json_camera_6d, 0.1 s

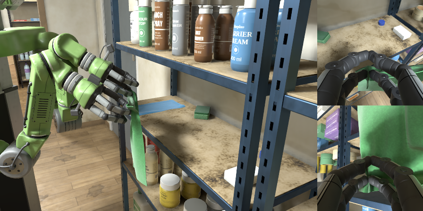R -98 25 727, 84 53 8, 12 -34 93, 0, tips 18 -3 147, 18 6 149, -18 4 147, -18 -10 147. L -91 -59 864, 85 51 14, -4 34 -94, 0, tips 18 2 147, 18 -7 148, -18 -10 148, -18 5 148. Camera 452, 0 -94 -34
{"right": {"position": [-0.098, 0.025, 0.727], "rotation": [-0.524, 0.774, 0.355, 0.125, -0.343, 0.931], "gripper": 0.000, "thumb": [0.018, -0.003, 0.147], "index": [0.018, 0.006, 0.149], "middle": [-0.018, 0.004, 0.147], "ring": [-0.018, -0.010, 0.147]}, "left": {"position": [-0.091, -0.059, 0.864], "rotation": [0.527, -0.793, -0.307, -0.042, 0.336, -0.941], "gripper": 0.000, "thumb": [0.018, 0.002, 0.147], "index": [0.018, -0.007, 0.148], "middle": [-0.018, -0.010, 0.148], "ring": [-0.018, 0.005, 0.148]}}

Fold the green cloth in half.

{"right": {"position": [-0.082, 0.041, 0.739], "rotation": [-0.540, 0.768, 0.344, 0.108, -0.342, 0.934], "gripper": 0.000, "thumb": [0.018, 0.027, 0.128], "index": [0.018, -0.037, 0.116], "middle": [-0.018, -0.036, 0.118], "ring": [-0.018, 0.030, 0.120]}, "left": {"position": [-0.081, -0.044, 0.876], "rotation": [0.521, -0.797, -0.307, -0.025, 0.345, -0.938], "gripper": 0.000, "thumb": [0.018, -0.027, 0.128], "index": [0.018, 0.033, 0.118], "middle": [-0.018, 0.031, 0.119], "ring": [-0.018, -0.036, 0.117]}}
